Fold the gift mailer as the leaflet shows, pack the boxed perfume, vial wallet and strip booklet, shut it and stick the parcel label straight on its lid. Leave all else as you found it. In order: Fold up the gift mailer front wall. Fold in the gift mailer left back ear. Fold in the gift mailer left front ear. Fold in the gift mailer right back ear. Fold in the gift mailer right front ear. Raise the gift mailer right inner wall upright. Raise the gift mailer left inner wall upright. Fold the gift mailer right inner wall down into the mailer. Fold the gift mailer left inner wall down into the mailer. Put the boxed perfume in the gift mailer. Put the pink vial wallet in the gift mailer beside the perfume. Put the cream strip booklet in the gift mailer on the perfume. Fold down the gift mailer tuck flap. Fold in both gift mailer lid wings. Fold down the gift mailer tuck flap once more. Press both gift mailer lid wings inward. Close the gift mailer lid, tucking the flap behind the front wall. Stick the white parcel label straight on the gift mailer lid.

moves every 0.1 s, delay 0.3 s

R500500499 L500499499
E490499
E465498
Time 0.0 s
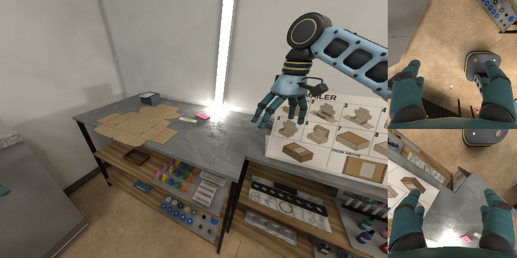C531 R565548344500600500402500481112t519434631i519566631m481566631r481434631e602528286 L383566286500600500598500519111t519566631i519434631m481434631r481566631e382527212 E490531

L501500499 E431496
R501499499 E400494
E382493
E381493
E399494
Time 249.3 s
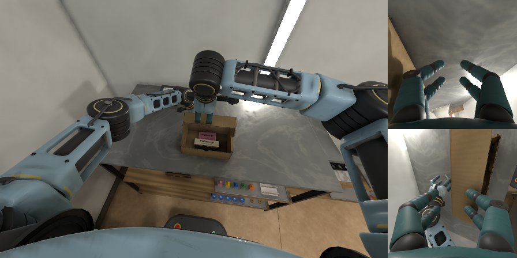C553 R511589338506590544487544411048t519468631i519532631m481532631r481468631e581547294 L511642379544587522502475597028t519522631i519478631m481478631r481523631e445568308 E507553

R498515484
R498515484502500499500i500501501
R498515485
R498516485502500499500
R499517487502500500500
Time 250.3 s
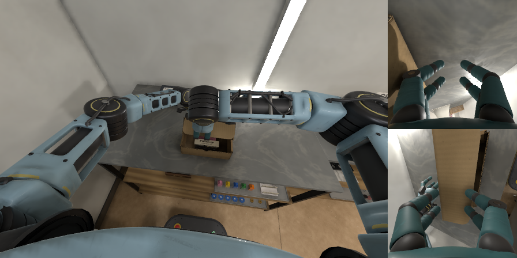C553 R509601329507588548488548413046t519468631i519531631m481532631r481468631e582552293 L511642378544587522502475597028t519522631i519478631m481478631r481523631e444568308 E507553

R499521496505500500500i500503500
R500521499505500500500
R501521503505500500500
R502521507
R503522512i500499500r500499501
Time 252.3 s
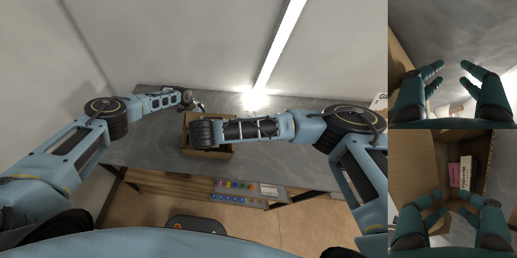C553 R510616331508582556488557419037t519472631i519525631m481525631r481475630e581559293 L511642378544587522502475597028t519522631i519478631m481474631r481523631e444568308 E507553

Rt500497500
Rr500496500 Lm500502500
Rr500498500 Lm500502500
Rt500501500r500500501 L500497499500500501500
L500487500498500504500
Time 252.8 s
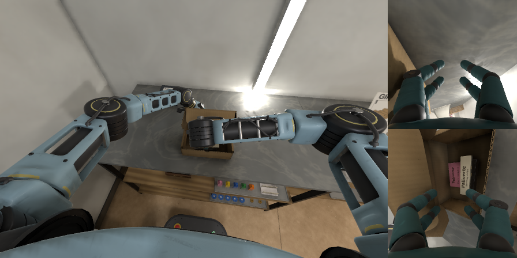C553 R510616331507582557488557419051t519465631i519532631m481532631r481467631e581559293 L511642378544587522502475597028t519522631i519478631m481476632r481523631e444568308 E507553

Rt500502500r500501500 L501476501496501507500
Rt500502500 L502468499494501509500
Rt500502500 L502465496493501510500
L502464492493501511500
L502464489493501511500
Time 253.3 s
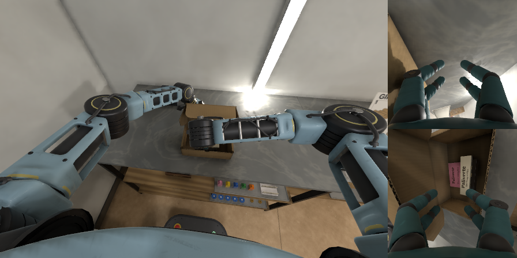C553 R510616331508582556488557419049t519466631i519532631m481532631r481468631e581559293 L511637379539590519504478598028t519522631i519478631m481478631r481523631e447564309 E507553

L503465486493501511500
L503466484494500510500
L503466483494500510500e513478499
L502466482494500510500
L501467481493501510500
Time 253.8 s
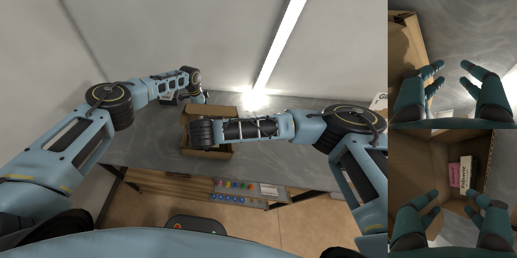C553 R510616331507582556488557419048t519468631i519532631m481532631r481468631e581559293 L512624375526596510507488599028t519522631i519478631m481478631r481523631e452556309 E507553

L501469480493501510500
L501474477494501509500
R500500498500499500500 L500479474495500507500
R500501495500497500500 L499488472
R500503492500494499500 L498495473e483489502
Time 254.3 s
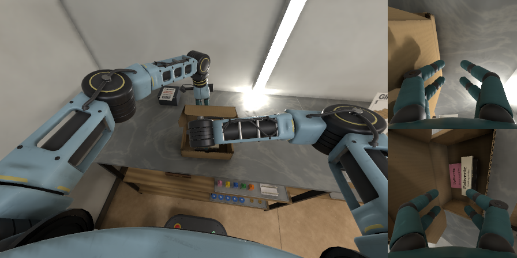C553 R510616331507582556488557419048t519468631i519532631m481532631r481468631e581559293 L512611367513599501509498600027t519522631i519478631m481478631r481523631e455549309 E507553

R499506490 L497501474
R499508488 L497505477m500500499
R499509488 L497507479
R499508488 L498507482
R499506491 L498505487m500499500
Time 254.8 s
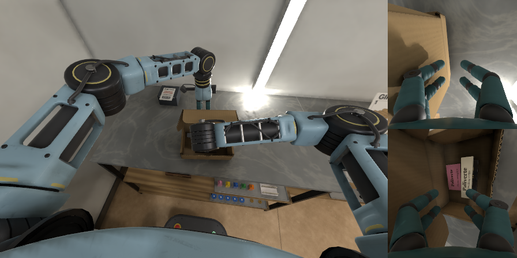C553 R510618329505582557493557418048t519468631i519532631m481532631r481468631e582560293 L512610359510599499508500600027t519522631i519478631m481478631r481523631e448545310 E507553

L499503491500501500500m500498500
hold
hold
Lm500498501
hold
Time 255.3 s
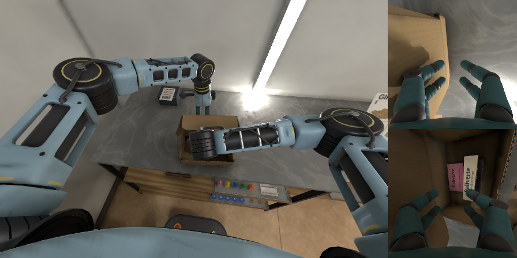C553 R509621326505582557493557418048t519468631i519532631m481532631r481468631e581561293 L511612354510599499509500600027t519522631i519478631m481479631r481523631e445544310 E507553

R500499499 L500499500
R500499497 L501499503m500498500
R500499495 L501499507
R499500493 L501499510
R499500491 L500499512
R499500488 L499499514
R500500486 L498499515
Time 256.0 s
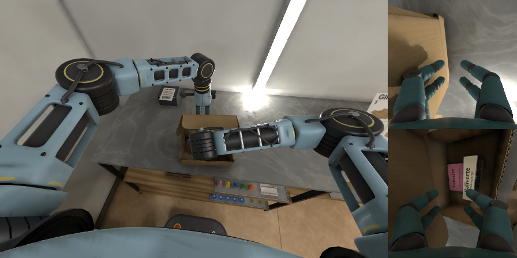C553 R509621324505582557493557418048t519468631i519532631m481532631r481468631e582561293 L512612357510599498509501600027t519522631i519478631m481477631r481523631e447545310 E507553

R502501484498499500500 L494498516
R502502484496499501500 L488497516501499500500m500501500
R503502485495499501500 L477496515502497498500
R503502487494499501500 L466495514503494496500e468494501
R503502489494499500500 L458494513505492494500
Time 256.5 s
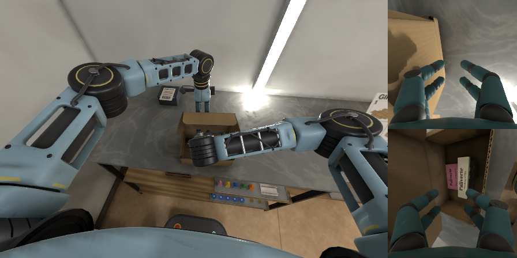C553 R510621320505583556493556417048t519468631i519532631m481532631r481468631e582562292 L510611363510599498509501600027t519522631i519478631m481477631r481523631e450547310 E507553

R503502491494499500500 L453493511505491493500
R503502491495498500500 L452494509505490492500
R504502491495498500500 L452494506505489492500
R504502491495498500500 L453495502506488491500e443497486
R504502491495499500500 L453495497507487490500
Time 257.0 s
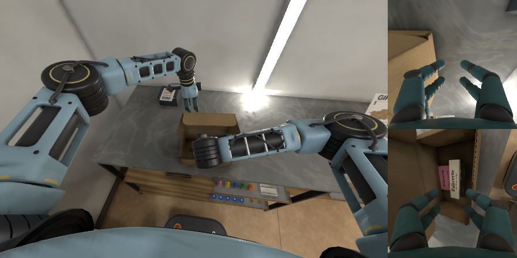C553 R511623316503587549494549413048t519468631i519532631m481532631r481468631e585563291 L496610368517598505499495600027t519522631i519478631m481478631r481523631e434546309 E507553

R504503491495499500500 L454495494507486489500
R504504492495499500500 L456495491507485488500
R504507493495499501500 L458496489507485488500e447501470
R504509494495499501500 L460497487507485489500
R505511495495499500500 L462497487507486489500
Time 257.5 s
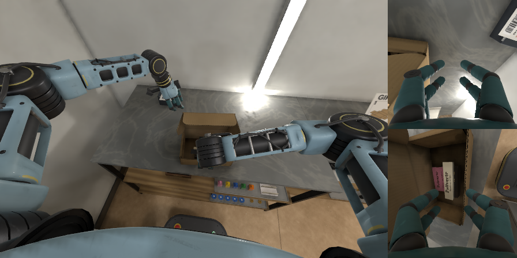C553 R512624313502590543496543410048t519468631i519532631m481532631r481468631e587563290 L478608368528594518481487597027t519522631i519478631m481478631r481523631e411544302 E507553

R505510496496499500500 L465498487507487489500
R504508497 L475499490505490492500
hold
hold
hold
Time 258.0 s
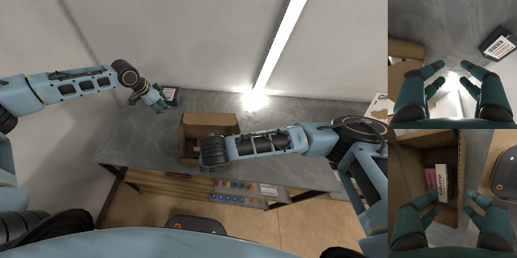C553 R514627311501592538497538408048t519468631i519532631m481532631r481468631e589564289 L464607364536587533461482590027t519522631i519478631m481478631r481523631e394546289 E507553

L501499499
R500499499
hold
hold
hold
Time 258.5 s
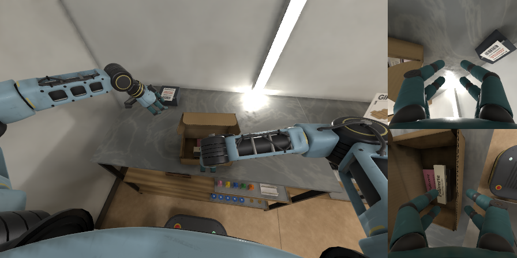C553 R514628311501593538497538407048t519468631i519532631m481532631r481468631e589564289 L462607364537586535458482589027t519522631i519478631m481478631r481523631e392546288 E507553

L502499499
hold
hold
hold
R501507501 L500500496501498499500
R501513503 L499501492502496498500
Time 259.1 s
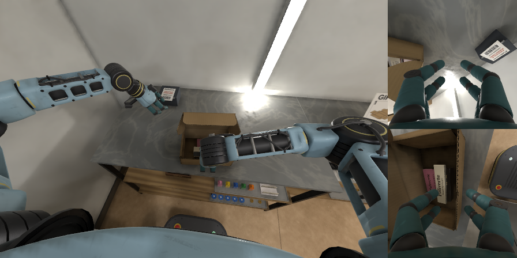C553 R514628311501593538497538407048t519468631i519532631m481532631r481468631e589564289 L463607364537586535458482589027t519522631i519478631m481478631r481523631e393546288 E507553

R502519505 L499502489503494497500
R502520506 L499503488503493496500
R502520508 L499503487503493496500
R502518510 L500503487503493495500
R501512513 L500503487503493496500
R501506513500501500500 L500503487503493496500
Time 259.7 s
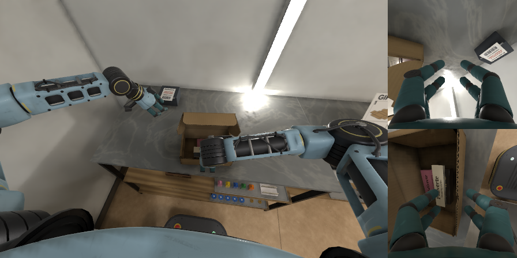C553 R514633313501593538497538407048t519468631i519532631m481532631r481468631e588567289 L462608361537584539452481586027t519522631i519478631m481478631r481523631e390547284 E507553

R500502513500502500500 L500503487503493496500
R500500513500504500500 L500502487503494496500
R500500513 L500502487503494496500
R500500513501504501500 L499502488503494496500
R500500512501503501500 L500502488503493495500
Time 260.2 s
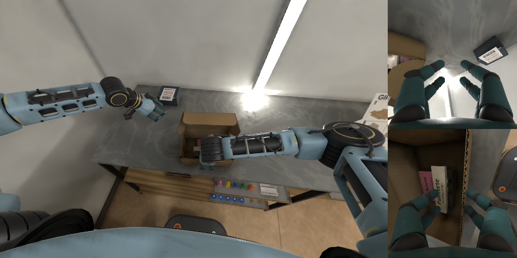C553 R514637318502593537496537407049t519468631i519532631m481533631r481468631e587568289 L462609357538580546443480580027t519522631i519478631m481478631r481523631e386548280 E507553

R500500512500504500500m500499499 L501502488503493495500
R500500513500503500500 L501502488503493496500
R500500513500503500500m500498499 L502502489503493496500
hold
R501499505m500498500 L502500495
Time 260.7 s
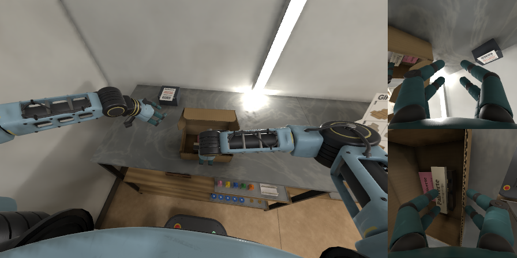C553 R514637324504593537491537408049t519468631i519533631m481533631r481468631e585568290 L462610352538575554435481573027t519522631i519478631m481478631r481523631e383550276 E507553

R501499501501501500500
R501499500
hold
Rm500498500
hold
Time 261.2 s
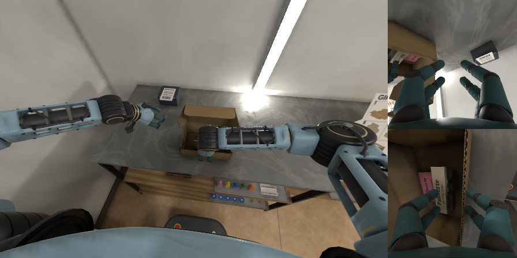C553 R514637326504593537489537408049t519468631i519533631m481533631r481468631e585568290 L462611351537574557431481570027t519522631i519478631m481478631r481523631e383551274 E507553

Rm500497500
hold
R502500500
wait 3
R502485495 L502501495501498499500t500506500i500494500m500495500r500505500
R503472492501502502500 L503502492502495497500t500507500i500492500m500493500r500507500
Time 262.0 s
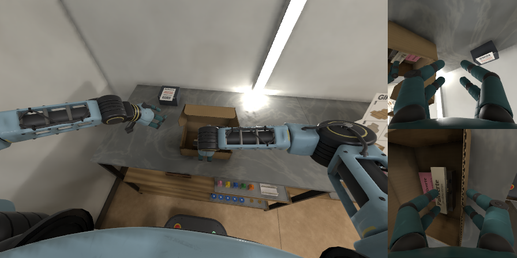C553 R514637326504593537489538408049t519468631i519533631m481532631r481468631e585568290 L462611351537574556431481570027t519522631i519478631m481478631r481523631e383551274 E507553

R507466490503506505500 L504502489503493496500r500506500
R511469491506510509500m500499500 L505501488503492496500
R513476492508513512500m500501500 L505501488504492496500
R515482494509515514500 L505501488504493496500
R515487495509516514500 L505501488504493495500
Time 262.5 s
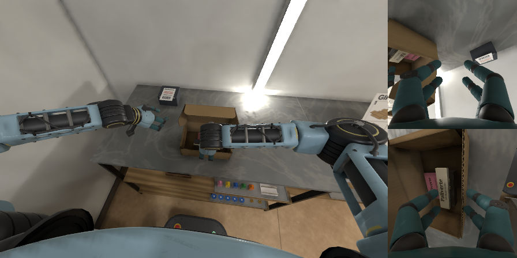C553 R516629324502592540483540410049t519468631i519533631m481530631r481468631e589565289 L463611348536571560427482565041t519529631i519471631m481471631r481529631e382552273 E507553

R515489496509516514500m500501500 L505502488503493495500
R515491496509516514500 L506502488503492495500
R515492497509516514500e522503483 L506502488503492496500
R515494497509516515500 L507501488503492496500
R515495498509516515500 L507501488504492496500
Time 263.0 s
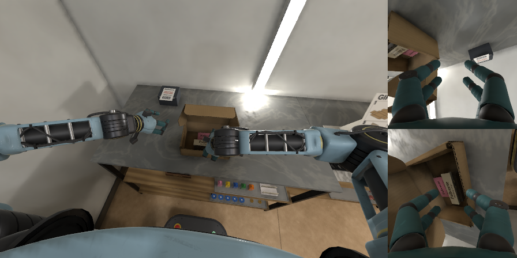C553 R521623323495586551458544421049t519468631i519533631m481531631r481468631e599566283 L464612344534566567419484557042t519529631i519471631m481471631r481529631e382554272 E507553

R515496498509515514500 L507501489504492496500
R516496498509515514500 L506501489504492496500
R516495498510516514500 L507501490503493495500
R516495499510516514500 L507501490503493495500
R516495499510516514500 L508501490503493495500e507505511
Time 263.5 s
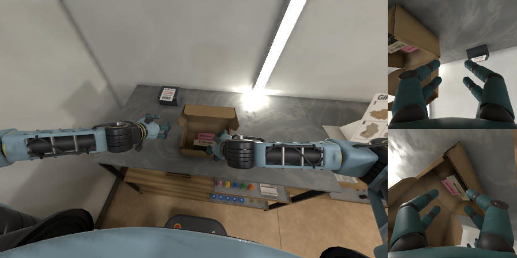C553 R527621323491578562435542437049t519468631i519533631m481532631r481468631e606569276 L466613340530561574413486547042t519529631i519471631m481471631r481529631e382557273 E507553

R517495501510516514500 L509501491504492496500
R517495501509516514500 L510501492504492496500
R518494502509516515500 L511501492503492496500
R518494502509516515500 L512501493503492496500
R519494503510516514500e510502483 L512501493503492495500
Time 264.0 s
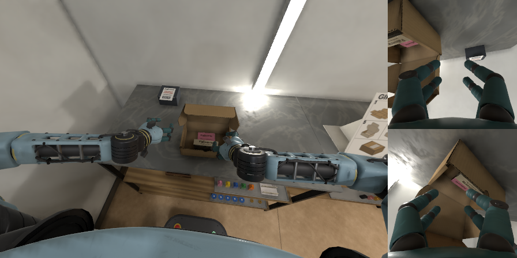C553 R533618323492568573416534458049t519468631i519533631m481532631r481468631e612572269 L469612337526556579408489538042t519529631i519471631m481471631r481529631e385558277 E507553

R520494503510516514500 L514501494504492495500
R520494504510515514500 L515501495504492495500
R521495504510515514500 L516502496504493496500
R521494505510516514500 L517502497503493496500
R521494505509516514500 L517502497503493496500
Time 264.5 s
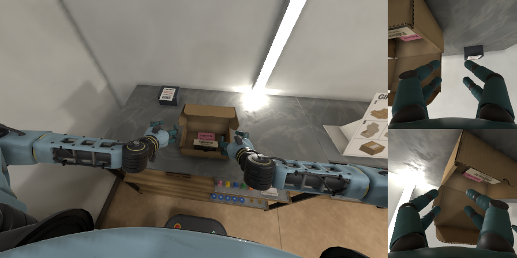C553 R540617325496557582404520481049t519468631i519533631m481532631r481468631e616574262 L474614335520551584404494527042t519529631i519470631m481471631r481529631e390563284 E507553

R520494505509515514500 L516501496503492496500
R515495503507511510500 L512501496
hold
L503500498501499499500
hold
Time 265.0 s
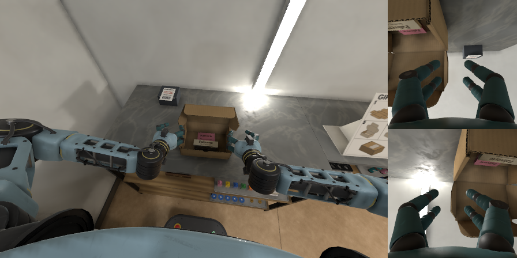C553 R548615327503547588400503502049t519468631i519533631m481532631r481468631e618575257 L480614334515547587402498518042t519529631i519470631m481471631r481529631e399568291 E507553

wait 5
L499500500
hold
hold
hold
R497498510500499500500 L503497508
R495497520 L507495517500501500500
